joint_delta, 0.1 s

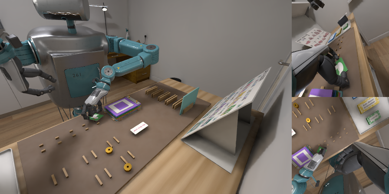R joints 108 69 -67 121 124 -97 136, 389 -204 1011, -24 83 -50, 9 -49 -87, 12, tips 15 33 124, 21 61 125, 4 60 126. L joints 102 19 -105 121 36 -45 62, 416 -93 812, 9 -18 -98, -43 88 -20, 31, tips 16 -15 108, 16 -79 109, 6 -44 69. Torso joints 175. Base. Camera 932 -276 1230, -59 62 -52, 71 70 4

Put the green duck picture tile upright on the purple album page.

R500500500500500500500499t500500500i500500500m500501500 L502501502502503500499485t500495500i501507499m500500499 B500500500
